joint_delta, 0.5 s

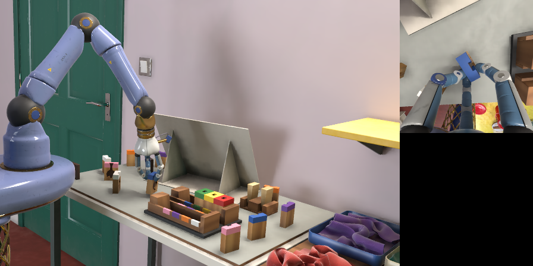R joints -3 32 -39 125 54 35 52, 421 -172 89, 17 6 -98, -63 -76 -15, 14, tips 0 -7 146, 25 14 151, -7 5 147. Torso joints 574. Base. Camera -631 -1349 574, 73 65 -20, 68 -74 6

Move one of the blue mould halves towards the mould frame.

R547478579564645385371487t500502499i494496498m504500499
